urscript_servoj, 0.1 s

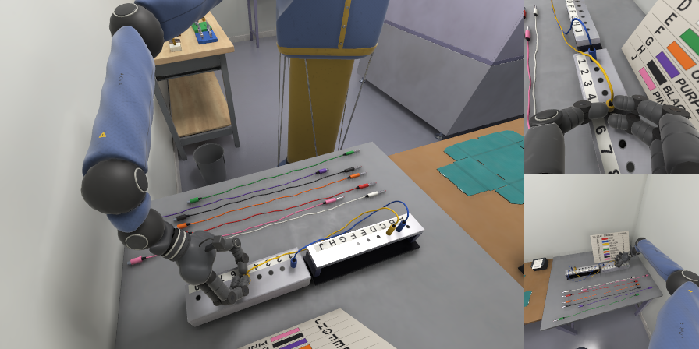R joints 77 29 -93 53 -60 33 112, 974 -148 81, -4 64 -76, 99 11 5, 3, tips 0 -17 160, 15 11 158, -15 5 157. Torso joints 793. Base. Camera 1154 -40 652, -66 -17 -73, -19 98 -5
servoj([1.3501, 0.5008, -1.6269, 0.9273, -1.0391, 0.5838, 1.9482])
rq_move(251)
set_thumb([0.000, -0.017, 0.160])
set_index([0.015, 0.011, 0.158])
set_middle([-0.015, 0.005, 0.157])
set_torso([0.793])
set_base([0.000, 0.000, 0.0000])

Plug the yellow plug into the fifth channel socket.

servoj([1.3499, 0.5029, -1.6259, 0.9329, -1.0393, 0.5786, 1.9494])
rq_move(218)
set_thumb([0.000, -0.024, 0.159])
set_index([0.015, 0.023, 0.160])
set_middle([-0.015, 0.023, 0.160])
